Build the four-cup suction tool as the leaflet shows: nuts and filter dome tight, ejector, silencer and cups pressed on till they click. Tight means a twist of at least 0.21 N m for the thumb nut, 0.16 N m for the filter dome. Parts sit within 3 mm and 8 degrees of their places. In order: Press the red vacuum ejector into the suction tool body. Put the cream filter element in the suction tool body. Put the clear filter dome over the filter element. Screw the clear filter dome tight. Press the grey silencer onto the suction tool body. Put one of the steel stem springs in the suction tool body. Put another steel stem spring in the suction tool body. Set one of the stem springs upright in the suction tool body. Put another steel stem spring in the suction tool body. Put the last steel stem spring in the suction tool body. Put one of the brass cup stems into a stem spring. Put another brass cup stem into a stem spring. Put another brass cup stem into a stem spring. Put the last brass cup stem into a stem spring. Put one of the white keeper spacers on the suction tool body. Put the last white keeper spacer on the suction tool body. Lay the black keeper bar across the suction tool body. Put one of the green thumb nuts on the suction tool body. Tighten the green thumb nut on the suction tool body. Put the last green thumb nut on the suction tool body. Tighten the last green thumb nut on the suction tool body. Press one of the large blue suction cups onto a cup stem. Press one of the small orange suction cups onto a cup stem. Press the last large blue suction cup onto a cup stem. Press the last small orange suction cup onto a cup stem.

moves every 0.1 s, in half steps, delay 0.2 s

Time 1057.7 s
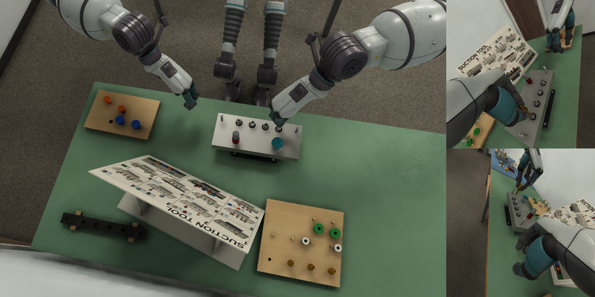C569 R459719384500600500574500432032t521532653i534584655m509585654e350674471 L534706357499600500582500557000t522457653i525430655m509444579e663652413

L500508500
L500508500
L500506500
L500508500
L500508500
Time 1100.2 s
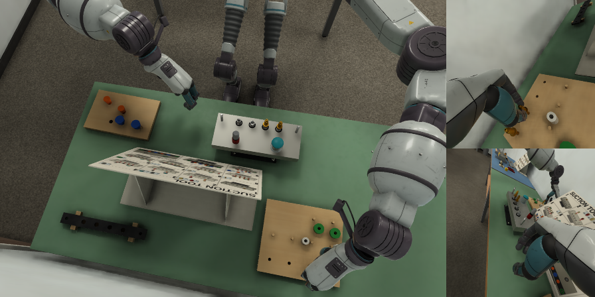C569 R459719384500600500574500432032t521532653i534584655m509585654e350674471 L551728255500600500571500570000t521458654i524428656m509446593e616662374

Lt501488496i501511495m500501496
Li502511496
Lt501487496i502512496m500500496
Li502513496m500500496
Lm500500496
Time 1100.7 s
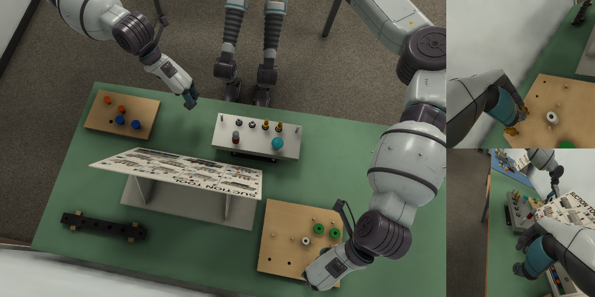C569 R459719384500600500574500432032t521532653i534584655m509585654e350674471 L551728255500600500571500570000t521456653i524429655m509447589e616662374

Lm500500496
hold
Lm500500496
L502494500
L502490500m500500497
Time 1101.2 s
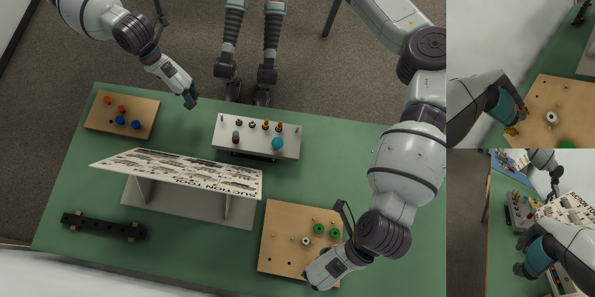C569 R459719384500600500574500432032t521532653i534584655m509585654e350674471 L551728255500600500571500570000t521456653i524430655m509446583e616662374

L500486500
L500486500t502488497m500499498
L500486500
L500486500
L500482500
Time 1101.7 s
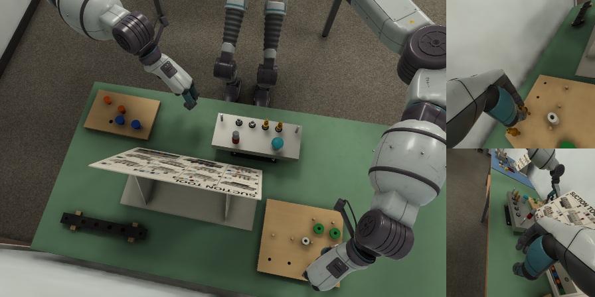C569 R459719384500600500574500432032t521532653i534584655m509585654e350674471 L552725255500600500571500570000t521456653i524430655m509445579e616661374

L502476500
L502456500
L501438504
L499420518
L497418537500502500500e532462520
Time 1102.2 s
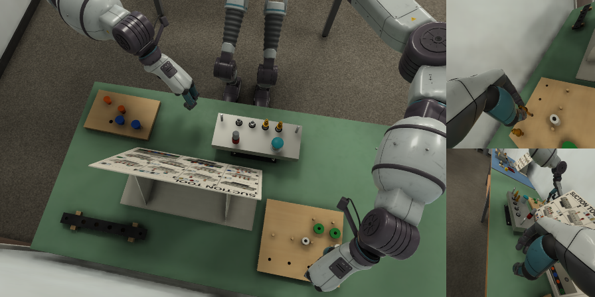C569 R459719384500600500574500432032t521532653i534584655m509585654e350674471 L552718255500600500571500570000t521456653i524430655m509445579e617657375

L497436562500504500500
L497460582502506500500
L495476594502506500500
L492482599502506500500
L490484600502506500500
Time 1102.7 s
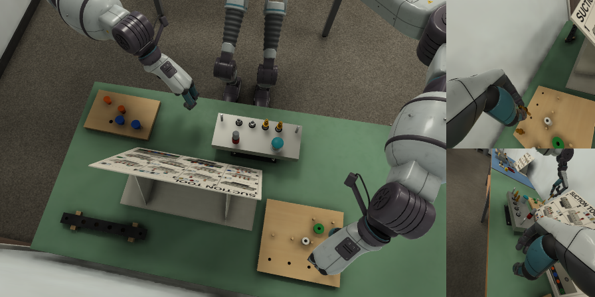C569 R459719384500600500574500432032t521532653i534584655m509585654e350674471 L551703269500600500573500568000t521456653i524430655m509445579e630648384

L492484599502508502500
L494482597502508502500e558496546
L494484597502506502500
L492486597502506500500
L488486596502506500500
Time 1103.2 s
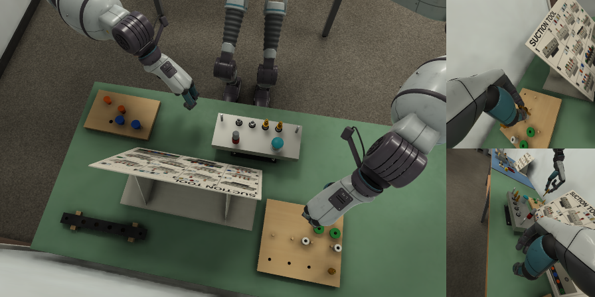C569 R459719384500600500574500432032t521532653i534584655m509585654e350675471 L549699293500600499577500564000t521456653i524430655m509445579e645645396

L479488595502506500500
L469490595502506502500
L458490591e518496519
L453494586502504502500e510496512
L446498583502504500500e503492506
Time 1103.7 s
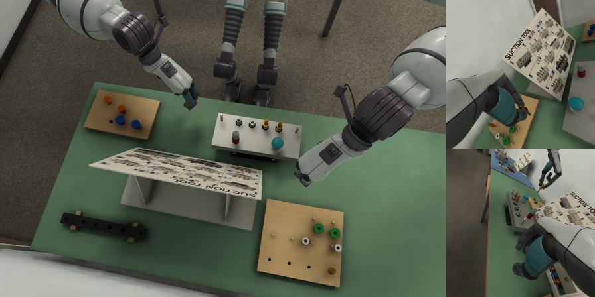C569 R459719384500600500574500432032t521532653i534584655m509585654e350675471 L544696317500600499579501561000t521456653i524430655m509445579e654643405

L446500583
L444496584502504500500
L446496581
L446496581
L446498581502502502500t503487496i502512496m500499500e489484494
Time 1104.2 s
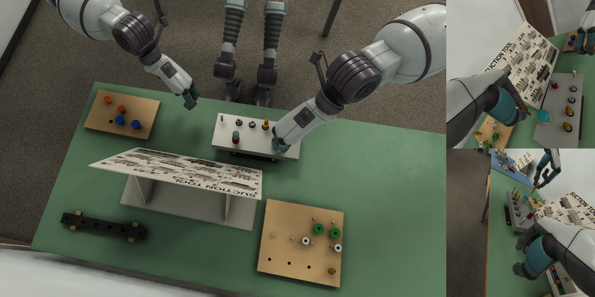C569 R459719384500600500574500432032t521532653i534584655m509585654e350674471 L531695338500600499581500558000t521456653i524430655m509445579e654639406

L449498577502504502500e488486492
L456504569e486488490
L465514549500502500500
L471524532
L476534515
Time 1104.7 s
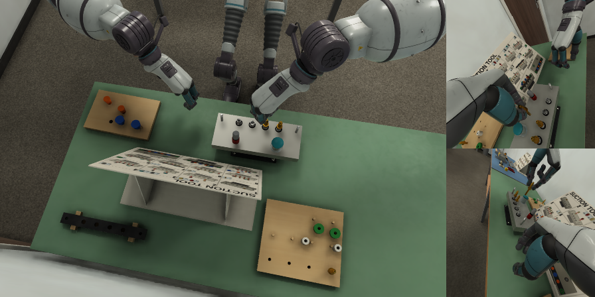C569 R459719384500600500574500432032t521532653i534584655m509585654e350674471 L519695357500600500582500557000t522456653i524430655m509444579e650635404

L481538508
L488532502
L494520501
L498514500
L500512500
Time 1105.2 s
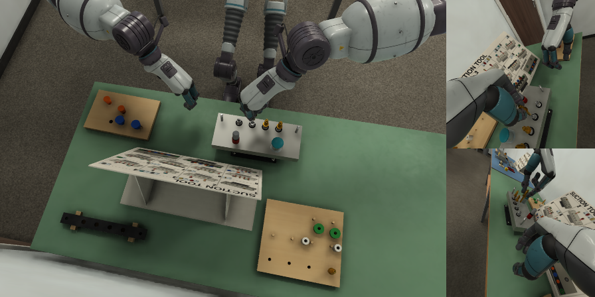C569 R459719384500600500574500432032t521532653i534584655m509585654e350674471 L514703360500600500582500557000t522456653i524430655m509444579e647635401

L500510500
L500504500
hold
hold
hold
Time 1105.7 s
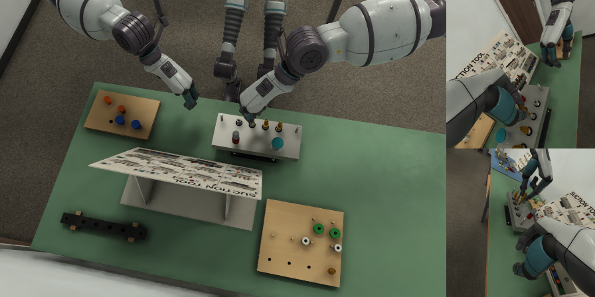C569 R459719384500600500574500432032t521532653i534584655m509585654e350674471 L514705360500600500582500557000t522456653i524430655m509444579e647636400

L500500500
L500502500500500502500
L500504500499500504500
L502504502
L500504502
L500504502
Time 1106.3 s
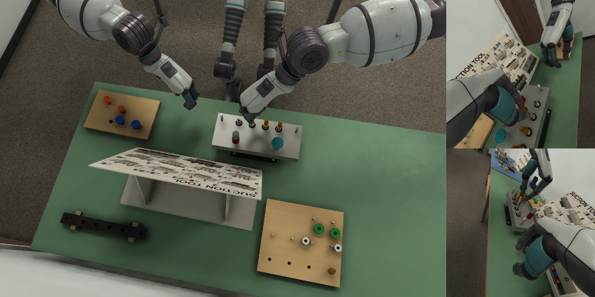C569 R459719384500600500574500432032t521532653i534584655m509585654e350674471 L514705360498600500582502557000t522456653i524430655m509444579e648637401

L498506500
hold
L500504498
L502506500
L500508500
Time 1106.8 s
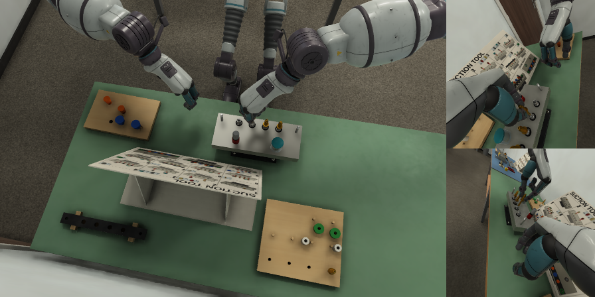C569 R459719384500600500574500432032t521532653i534584655m509585654e350674471 L514706360498600499582502557000t522456653i524430655m509444579e648637401

L500508500e502512498
L498508500
L500510498
L498508498
L500510500
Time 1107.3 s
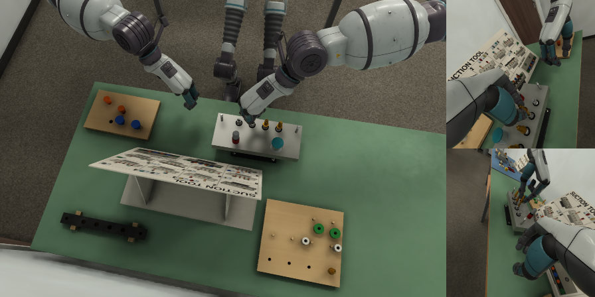C569 R459719384500600500574500432032t521532653i534584655m509585654e350675471 L514708360498600499582502557000t522456653i524430655m509444579e648639400

L500510502
L500510502
hold
hold
hold
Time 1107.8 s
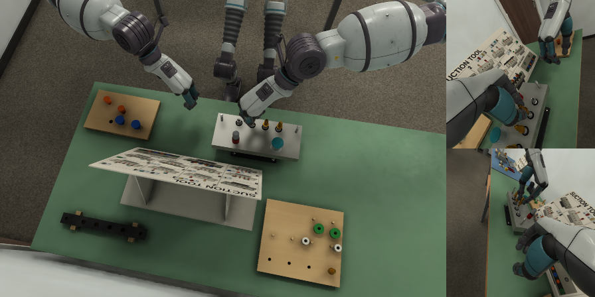C569 R459719384500600500574500432032t521532653i534584655m509585654e350675471 L514711360498600500582502557000t522456653i524430655m509444579e648640400

L502500500
hold
L502502500
L500502500
L500504500
hold
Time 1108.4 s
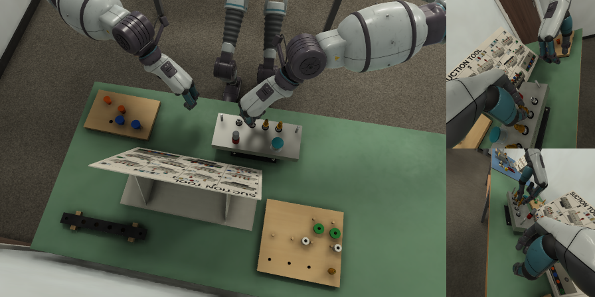C569 R459719384500600500574500432032t521532653i534584655m509585654e350675471 L514711360498600499582502557000t522456653i524430655m509444579e648640400

L500504500
L500504498
L500506500
L500508500
L500508500
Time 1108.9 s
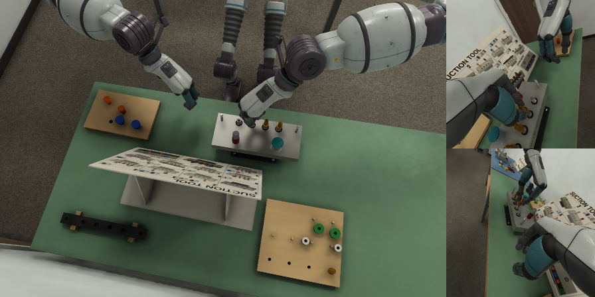C569 R459719384500600500574500432032t521532653i534584655m509585654e350675471 L514712360498600499582502557000t522456653i524430655m509444579e648640399

L500508500
L500508500
L500508500
hold
L500502500
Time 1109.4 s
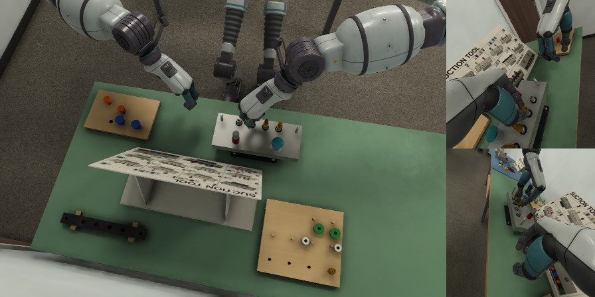C569 R459719384500600500574500432032t521532653i534584655m509585654e350675471 L514714360498600499582502557000t522456653i524430655m509444579e648641399

hold
hold
Lt501494498i501506498
Lt501500500i500501500
L500502500t500501500i500499500
hold
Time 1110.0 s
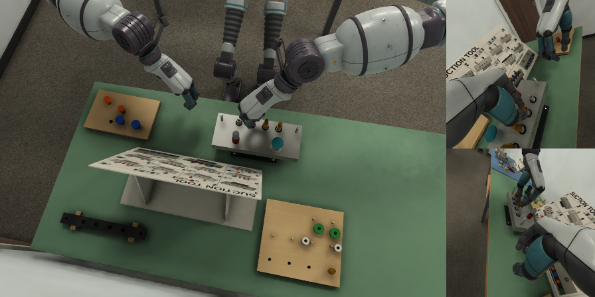C569 R459719384500600500574500432032t521532653i534584655m509585654e350675471 L514715360498600499582502557000t521457653i524429655m509444579e648641399

Lt500501500i500499500
hold
Lt500505500i499495500m500500501
Lt500508499i499492499m500499504
Lt500506499m500501508
Lt500502500i500496500m500501505
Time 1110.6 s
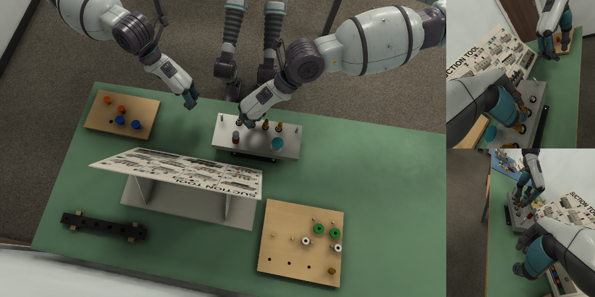C569 R459719384500600500574500432032t521532653i534584655m509585654e350675471 L514715360498600499582502557007t521462653i524424655m509444580e648641399

Li500499500m500502508
Lm500501506
Lm500500506
hold
hold
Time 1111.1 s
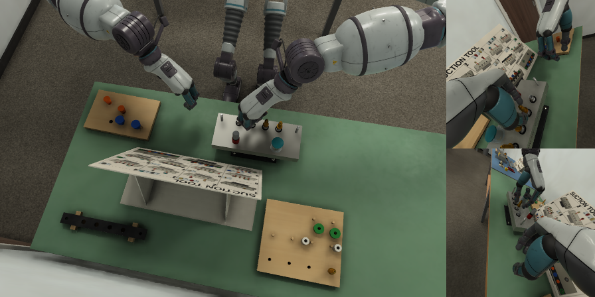C569 R459719384500600500574500432032t521532653i534584655m509585654e350675471 L514715360498600499582502557011t521464653i523420655m509446591e648641399

L500484500
L500470498
L502456498
L504454497e506488509
L512458488
L521466474
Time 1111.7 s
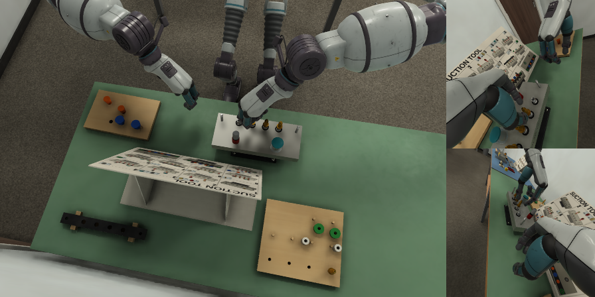C569 R459719384500600500574500432032t521532653i534584655m509585654e350674471 L514709360498600499582502557011t521464653i523420655m509445592e648638401

L538480454500498500500
L552490439500496500500
L560498430
L562500429500496500500e523524516
L562502427500494500500e521524512
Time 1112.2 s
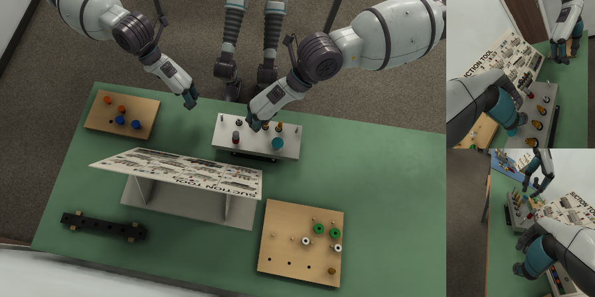C569 R459719384500600500574500432032t521532653i534584655m509585654e350674471 L522703350498600499582502558011t521464653i523420655m509445592e653640405

L562500427e516520511
L561498425500496498500e512514508
L563502425500496498500e509516504
L563500425500496498500e507514503
L564500427500496498500
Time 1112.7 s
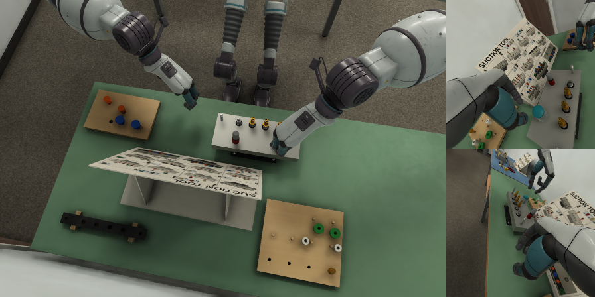C569 R459719384500600500574500432032t521532653i534584655m509585654e350674471 L538703332498600500580502561011t521464653i523420655m509445592e657645407

L559500426500496498500
L552496421500496500500
L541502415500494500500
L530508409
L521512406498496498500
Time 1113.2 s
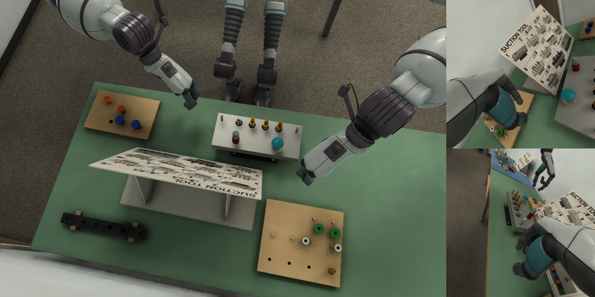C569 R459719384500600500574500432032t521532653i534584655m509585654e350675471 L553702313498600500578501563011t521464653i523420655m509445592e656647405

L517512407498496498500e459508457
L516510410498494498500e457508457
L516510412e453510454
L516510410500496498500e451510458
L517508407500496498500e444512453
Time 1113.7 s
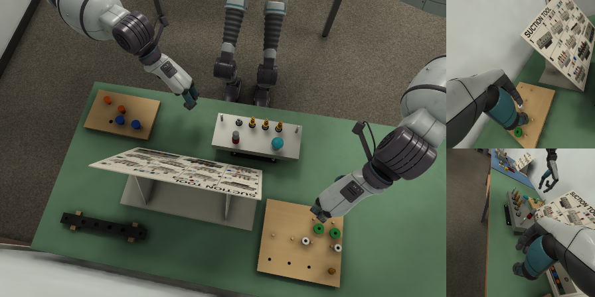C569 R459719384500600500574500432032t521532653i534584655m509585654e350674471 L558705290499600500575501566011t521464653i523420655m509445592e645648395

L517508407498496498500
L519514409498496498500
L519512409498494498500
L519514415
L512524435
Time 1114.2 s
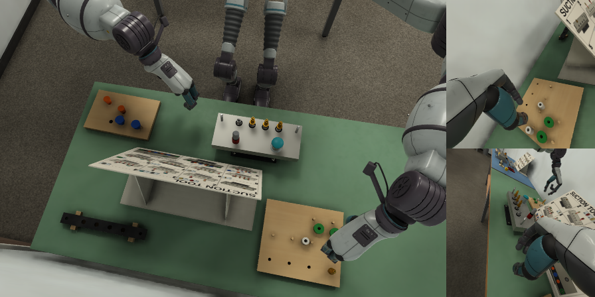C569 R459719384500600500574500432032t521532653i534584655m509585654e350674471 L563707267499600501573500568011t521464653i523420655m509445592e630652383

L506534454498498498500
L501540473
L501544486
L500542492
L500534492
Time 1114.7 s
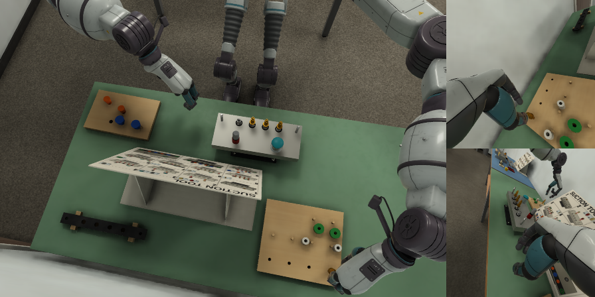C569 R459719384500600500574500432032t521532653i534584655m509585654e350674471 L565715254500600501572500570011t521464653i523420655m509445592e619658376

L501520496
hold
L500500500
hold
hold
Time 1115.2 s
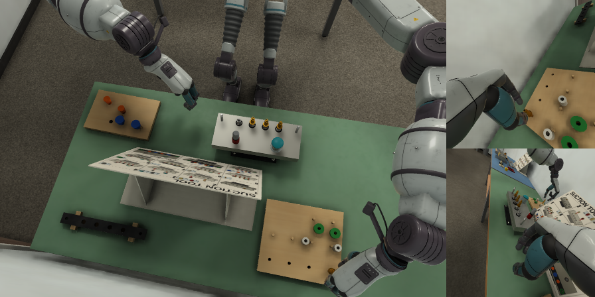C569 R459719384500600500574500432032t521532653i534584655m509585654e350674471 L565721253500600500571500570011t521464653i523420655m509445592e619661376

L500514500
L500526502
L500534502
L500530500
L500522500
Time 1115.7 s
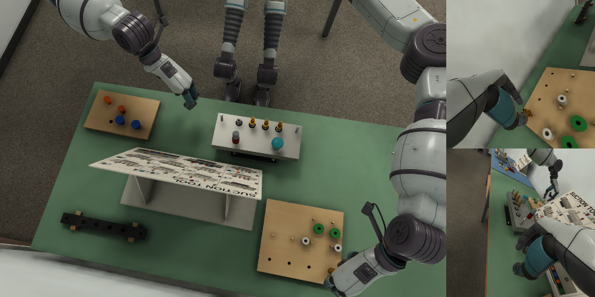C569 R459719384500600500574500432032t521532653i534584655m509585654e350674471 L565724253500600500571500570011t521464653i523420655m509445592e619662376

L500514498
L500506500
hold
hold
hold
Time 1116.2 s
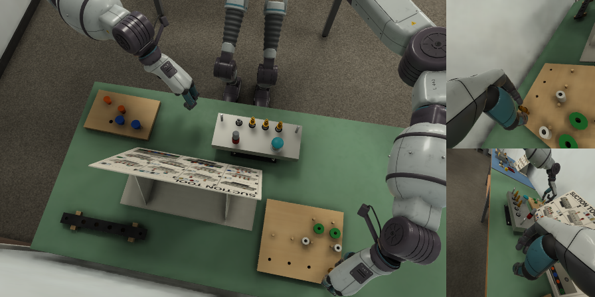C569 R459719384500600500574500432032t521532653i534584655m509585654e350674471 L565728253500600500571500570011t521464653i523420655m509445592e619664375

Lt500496500i500503500
Lt500495500i500504500
Lt500495500i500504500
Lt500495500i501505500
Lt500495500i501505500
Lt500495500i501505500
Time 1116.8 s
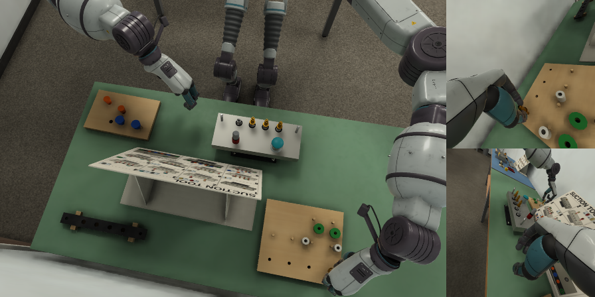C569 R459719384500600500574500432032t521532653i534584655m509585654e350674471 L565728253500600500571500570003t522459653i524425655m509445592e619664375

Lt500498500i500503500
Lt500496499i500504499
Lt501492497i501508497m500500496
Lt501488496i502511496
hold
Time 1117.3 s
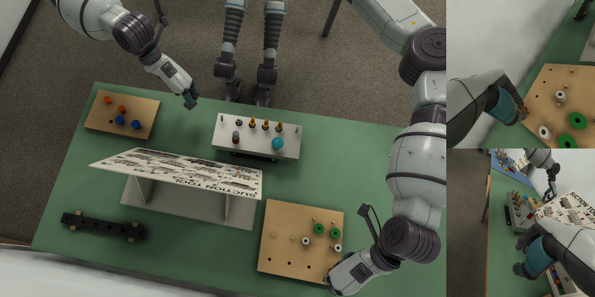C569 R459719384500600500574500432032t521532653i534584655m509585654e350674471 L565728253500600500571500570000t522456654i524428655m509445592e619664375

Lt501488496i502511496m500500496
Lm500500496
Lm500500496
Lt502489497m500500496
hold
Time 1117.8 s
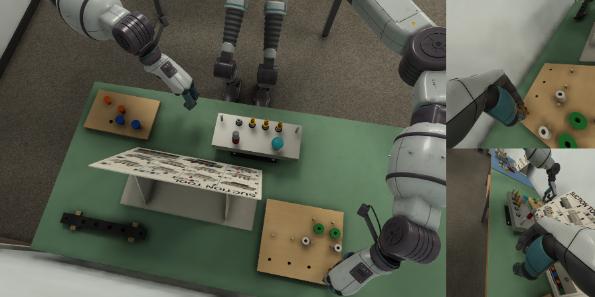C569 R459719384500600500574500432032t521532653i534584655m509585654e350674471 L565728253500600500571500570000t521455653i524428655m509445585e619664375

L500496500m500500496
L500492500
L500488500m500499497
L500486500
L500486500
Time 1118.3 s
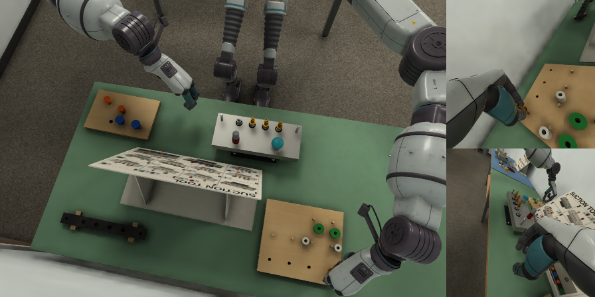C569 R459719384500600500574500432032t521532653i534584655m509585654e350674471 L565727253500600500571500570000t521455653i524428654m509445580e619663375

L500486500
L500486500
L500480500
L500464500
L501444504
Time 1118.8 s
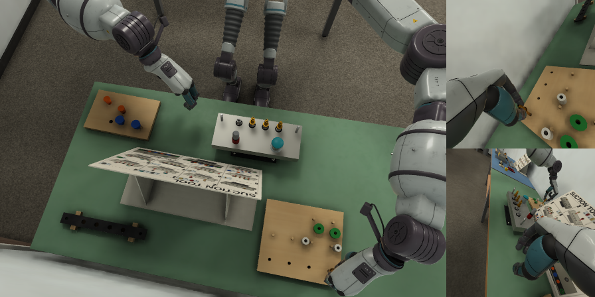C569 R459719384500600500574500432032t521532653i534584655m509585654e350674471 L565723253500600500571500570000t521455653i524428654m509444579e619662376

L498426511
L496418523
L489432549500502500500
L481454573500504500500
L476474590500506500500
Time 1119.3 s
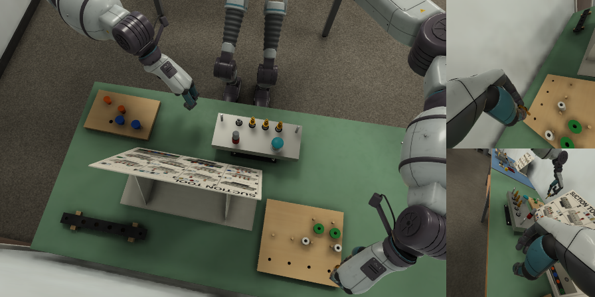C569 R459719384500600500574500432032t521532653i534584655m509585654e350674471 L564706257500600500572500570000t521455653i524428654m509444579e623653379

L475482594502506502500e568484546
L475484594502506502500
L475486594502506502500
L475478592502506502500t503488497
L475482594502506502500
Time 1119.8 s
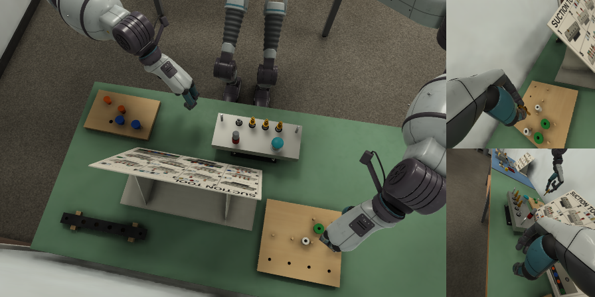C569 R459719384500600500574500432032t521532653i534584655m509585654e350675471 L558701280500600499575500566000t521455653i524428654m509444579e640647391

L473482593502506502500
L473484593502506500500
L472486591502506500500e535496532
L470488589502506500500
L461490587502506502500
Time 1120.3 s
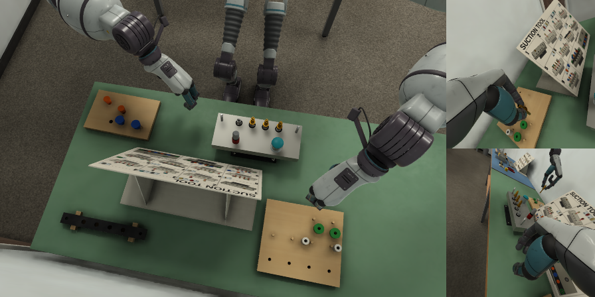C569 R459719384500600500574500432032t521532653i534584655m509585654e350675471 L552697303500600499578500563000t522455653i524428654m509444579e651644401

L452496582
L441496578502504500500
L437496577502504500500
L435496575e493488497
L436498573
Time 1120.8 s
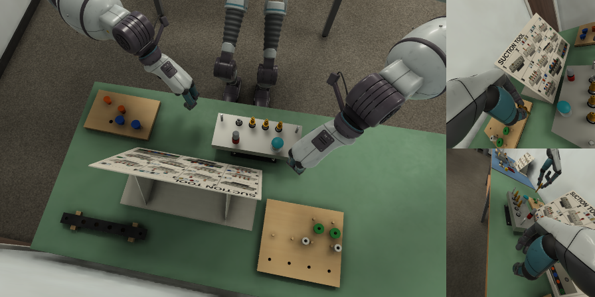C569 R459719384500600500574500432032t521532653i534584655m509585654e350674471 L539695324500600499580500560000t522455653i524428654m509444579e653640405

L438498571502502502500
L438496571
L438498573500504500500
L439500575500504500500
L439498575e475480486
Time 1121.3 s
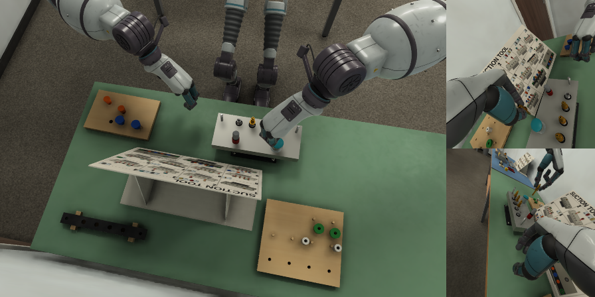C569 R459719384500600500574500432032t521532653i534584655m509585654e350674471 L524695342500600500581500559000t522455653i524428654m509444579e650636403

L438496573e471480485
L441498566500502500500e468478484
L448504557
L458514538502502502500
L470528524502502502500
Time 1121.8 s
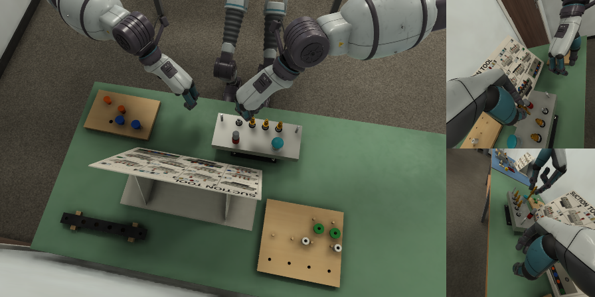C569 R459719384500600500574500432032t521532653i534584655m509585654e350675471 L509694359500600499582500557000t522455653i524428654m509444579e642629399

L479536508
L484538503
L490530500
L496520501
L500514500
